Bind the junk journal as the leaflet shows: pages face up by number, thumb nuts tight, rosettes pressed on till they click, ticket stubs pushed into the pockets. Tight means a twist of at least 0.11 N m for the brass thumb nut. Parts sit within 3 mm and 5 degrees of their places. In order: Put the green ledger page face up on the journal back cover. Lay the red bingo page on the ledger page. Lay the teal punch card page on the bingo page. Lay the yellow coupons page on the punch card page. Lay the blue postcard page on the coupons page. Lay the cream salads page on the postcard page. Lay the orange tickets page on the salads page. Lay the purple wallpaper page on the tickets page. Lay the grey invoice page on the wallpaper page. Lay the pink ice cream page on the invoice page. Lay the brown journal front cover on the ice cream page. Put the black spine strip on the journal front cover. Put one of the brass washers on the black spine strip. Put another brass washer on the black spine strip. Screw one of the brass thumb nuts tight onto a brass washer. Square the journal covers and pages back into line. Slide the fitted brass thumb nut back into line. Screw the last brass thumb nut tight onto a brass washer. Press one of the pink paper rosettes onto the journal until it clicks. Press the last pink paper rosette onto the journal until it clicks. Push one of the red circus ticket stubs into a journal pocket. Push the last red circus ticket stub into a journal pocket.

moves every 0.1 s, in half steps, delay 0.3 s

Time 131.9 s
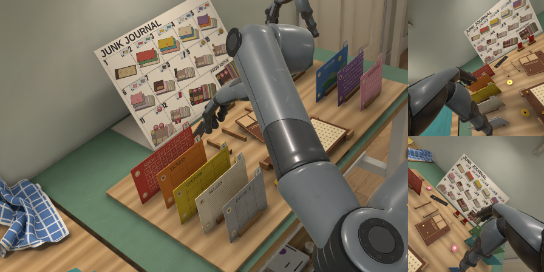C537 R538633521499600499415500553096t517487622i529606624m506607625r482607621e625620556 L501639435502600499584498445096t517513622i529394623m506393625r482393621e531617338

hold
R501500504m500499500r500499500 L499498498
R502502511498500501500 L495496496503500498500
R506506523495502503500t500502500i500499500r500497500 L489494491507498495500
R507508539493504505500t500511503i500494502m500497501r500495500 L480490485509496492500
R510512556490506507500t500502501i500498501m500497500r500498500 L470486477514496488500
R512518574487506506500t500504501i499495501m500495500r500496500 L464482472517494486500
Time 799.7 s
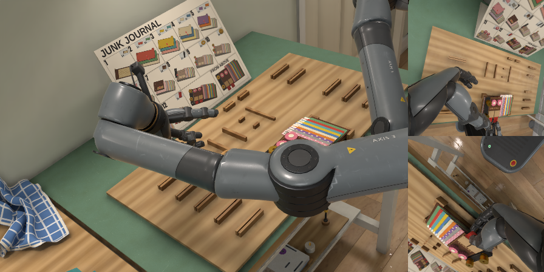C537 R551684457425514565512599492008t516535623i525559625m506559624r487541567e581606499 L480649450590532531541414469083t517503623i528404625m506403625r487460567e520622377

hold
hold
R499498503
hold
R498500501
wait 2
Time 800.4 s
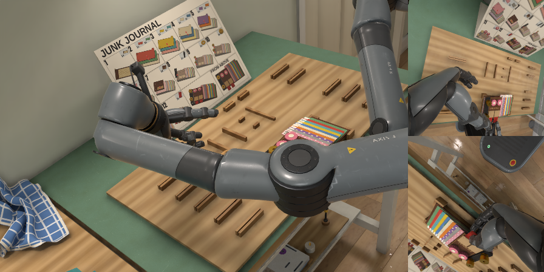C537 R550683458425514565511599493008t516535623i525559625m506559624r487541567e581606499 L480649450590532531541414469083t517503623i528404625m506403625r487460567e520622377

Rt500503500i500497500m500497500
Rt500505500i500495500m500495500
Rm500495500
Rt500505500i499494500m500495500
Rt501502499i500498499m500499499
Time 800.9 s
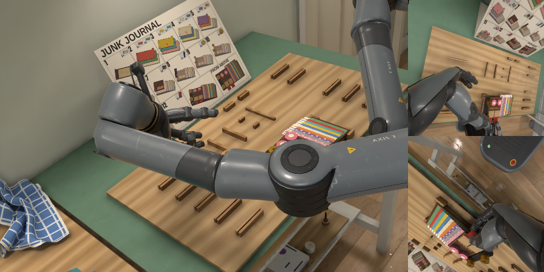C537 R550684458425514565511599493005t516536624i524558625m506557625r487541567e581606499 L480649450590532531541414469083t517503623i528404625m506403625r487460567e520622377

Rt501507497i500496498m500498498r500500498
Rt502513495i500495497m500496497r500500497
Rt502514495i500494497m500494497
Rt502512496r500500497
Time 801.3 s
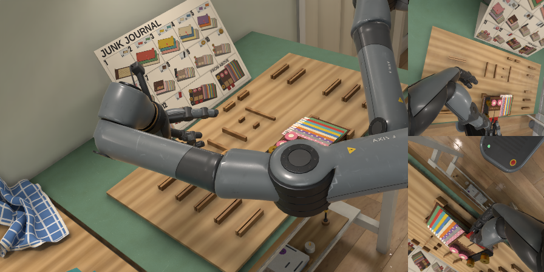C537 R550684458425514565512599493000t517539623i524554624m506554624r487541566e581606499 L480649450590532531541414469083t517503623i528404625m506403625r487460567e520622377

Rr500500497
hold
Rr500500497
R499500503
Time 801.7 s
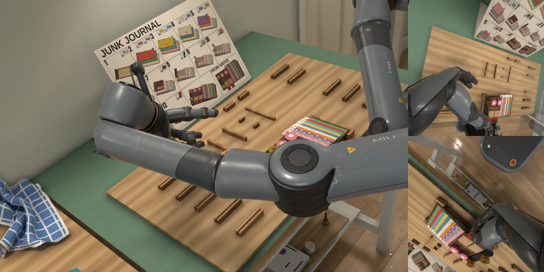C537 R550684458425514565511599493000t517541623i524554624m506553624r487541563e581606499 L480649450590532531541414469083t517503623i528404625m506403625r487460567e520622377

R498500504
R498500504r500501497
R497500502
R497500502
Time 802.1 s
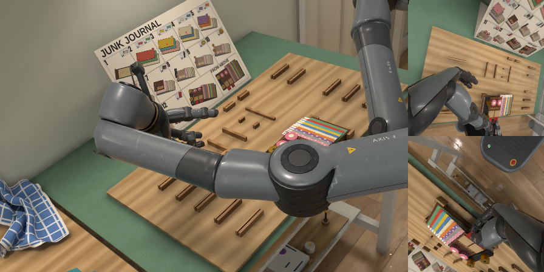C537 R550684458425514565511599493000t517541623i524554624m506553624r487541560e581606499 L480649450590532531541414469083t517503623i528404625m506403625r487460567e520622377

R497500502
R497500502t501512496r500501499
R498500504
R498498504
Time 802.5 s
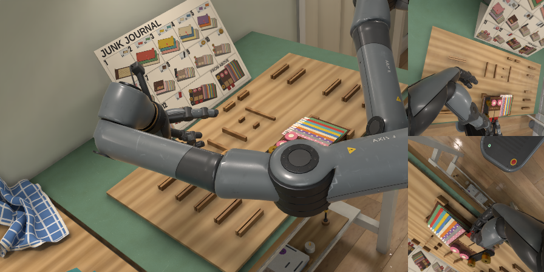C537 R549684459425514565511599493000t517541623i524554624m506553624r487542557e581606500 L480649450590532531541414469083t517503623i528404625m506403625r487460567e520622377

R497498502
R497500502
hold
hold
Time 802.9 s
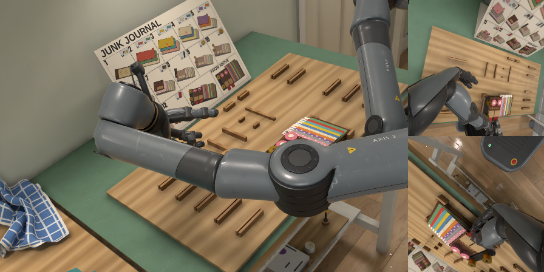C537 R549683459425514565512599493000t516541623i524554624m506553624r486543556e581605500 L480649450590532531541414469083t517503623i528404625m506403625r487460567e520622377

hold
hold
R495500503
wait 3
R495500506
